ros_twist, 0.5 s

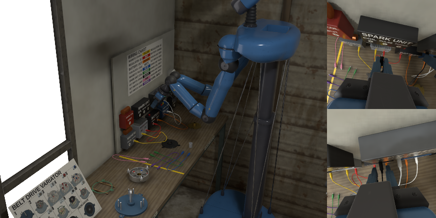R 619 -11 219, 49 0 -87, 1 -100 0, 26. L 572 183 264, 54 0 -84, 1 -100 0, 11. Base. Camera -474 2189 1256, 40 -82 -41, -90 -44 1

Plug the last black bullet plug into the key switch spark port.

right_twist: {linear: {x: -0.073, y: -0.045, z: 0.069}, angular: {x: 0.00, y: -0.03, z: 0.08}}
right_gripper: {position: 0.026}
left_twist: {linear: {x: 0.025, y: -0.053, z: -0.044}, angular: {x: 0.00, y: 0.04, z: 0.00}}
left_gripper: {position: 0.000}
cmd_vel: {linear: {x: 0.000, y: 0.000}, angular: {z: 0.000}}
